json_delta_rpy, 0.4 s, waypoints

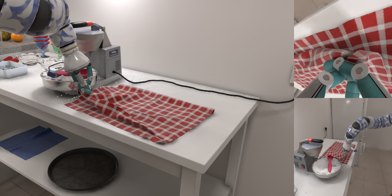R 519 -221 67, 22 -32 -92, 83 56 1, 27, tips 0 17 136, -3 -22 134, 25 5 130. Camera -137 -893 406, 78 51 -36, 56 -83 3

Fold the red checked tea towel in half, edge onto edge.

{"arm": {"position": {"x": -20.8, "y": 11.9, "z": -18.7}, "rotation": {"roll": -4.0, "pitch": -4.1, "yaw": -1.9}, "grip": 0.33, "thumb": {"thumb_x": 0.0, "thumb_y": 10.0, "thumb_z": -11.1}, "index": {"index_x": -27.1, "index_y": 4.3, "index_z": -21.3}, "middle": {"middle_x": 3.0, "middle_y": -21.0, "middle_z": -12.0}}}
